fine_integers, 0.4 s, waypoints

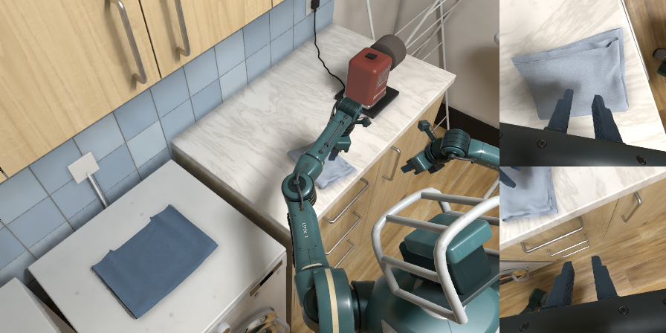R 501 -93 1030, 39 27 -88, 56 -83 0, 26. L 617 122 978, 7 16 -98, -100 -5 -8, 27. Camera -328 339 2069, 64 4 -77, -2 -100 -7
50082,-9335,102977,-27853,-8617,-7053,2558,61748,12181,97787,-21555,20426,882,2732

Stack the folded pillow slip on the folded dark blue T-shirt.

50082,-9345,102973,-27854,-8615,-7053,2558,57125,12150,96983,-27035,15210,1378,4232
